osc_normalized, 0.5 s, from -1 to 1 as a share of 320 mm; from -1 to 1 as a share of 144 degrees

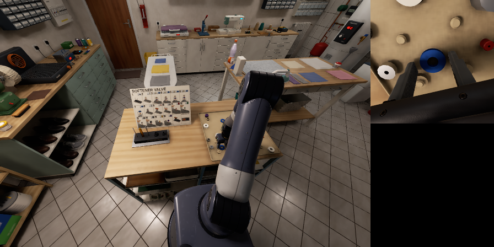R 414 -170 24, -1 0 -100, -2 -100 0, 50. Base. Head -8 49. Camera 19 141 754, 65 -10 -75, -15 -99 0

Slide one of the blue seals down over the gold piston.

[0.002, 0.000, -0.015, 0.000, 0.000, 0.000, 0.45, 0.000, 0.000, 0.000, 0.000, 0.000]
